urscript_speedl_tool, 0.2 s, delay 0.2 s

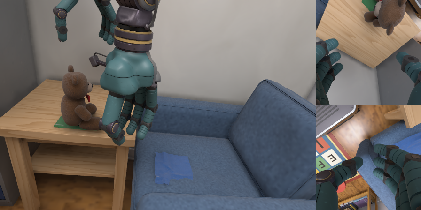R -39 338 448, 1 100 0, 45 -1 90, 26, tips 0 -29 232, 37 26 235, 0 26 234, -37 26 235. L -262 172 821, -11 99 11, -74 -1 -67, 150, tips 0 90 232, 37 -87 235, 0 -88 234, -37 -87 234. Camera 1128, 7 47 88, 99 -15 0

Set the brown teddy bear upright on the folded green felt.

speedl(in_tool([0.000, 0.000, 0.000, 0.00, 0.00, 0.00]), a=5) # right
rq_move(222) # right
set_thumb([0.000, 0.000, 0.000]) # right
set_index([0.000, 0.000, 0.000]) # right
set_middle([0.000, 0.000, 0.000]) # right
set_ring([0.000, 0.000, 0.000]) # right
speedl(in_tool([0.000, -0.001, -0.003, 0.00, 0.00, 0.00]), a=5) # left
rq_move(65) # left
set_thumb([0.000, 0.000, 0.000]) # left
set_index([0.000, 0.000, 0.000]) # left
set_middle([0.000, 0.000, 0.000]) # left
set_ring([0.000, 0.000, 0.000]) # left
